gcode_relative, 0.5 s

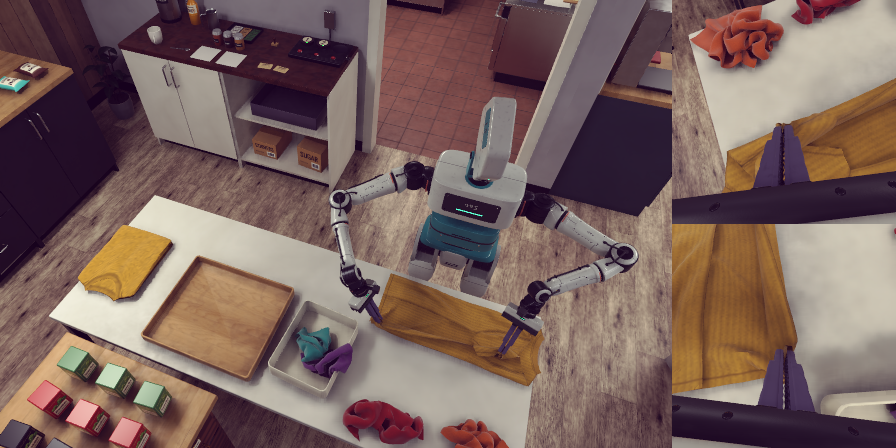R 506 -218 62, 5 47 -88, 96 -27 -10, 4. L 497 252 128, 52 -17 -84, -31 -95 0, 3. Base. Camera 1392 -43 1721, -59 -23 -77, -36 93 -1

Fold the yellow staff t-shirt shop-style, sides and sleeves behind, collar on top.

T1 G91 G1 X30.1 Y0.1 Z1.1 A-2.4 B4.0 C-12.4 S1.1
T2 G91 G1 X79.9 Y-5.1 Z-2.8 A1.0 B2.1 C-4.8 S1.0
